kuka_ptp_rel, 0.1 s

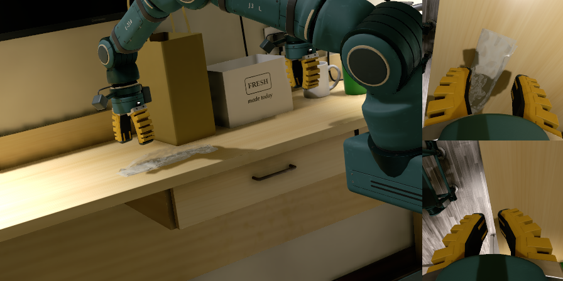R joints -52 58 -52 96 30 50 84, 560 -30 122, 0 0 -100, 100 0 0, 18. L joints 14 55 -5 61 -17 62 96, 665 371 73, -4 -1 -100, 96 26 -4, 53. Torso joints 21. Camera -754 952 444, 85 -46 -26, -50 -85 -14

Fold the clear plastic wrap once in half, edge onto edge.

R: PTP_REL {A1 0.09, A2 -0.01, A3 0.02, A4 -0.02, A5 0.01, A6 0.00, A7 -0.06}
R: GRIP(16.0)
L: PTP_REL {A1 -1.17, A2 1.92, A3 0.08, A4 -1.85, A5 -0.46, A6 2.55, A7 -1.10}
L: GRIP(12.6)
